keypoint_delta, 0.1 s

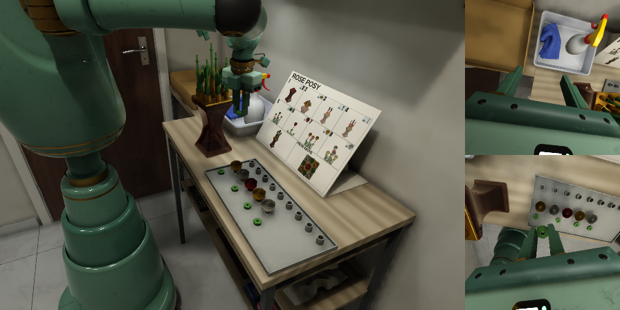R 29 359 819, -1 100 0, 77 0 -64, 20. L -118 232 1295, 34 93 16, 42 0 -91, 70. Base. Camera 1393, 1 53 84, 100 -1 0

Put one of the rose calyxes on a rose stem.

R495455534517501488485501513 L500500500 B500500500
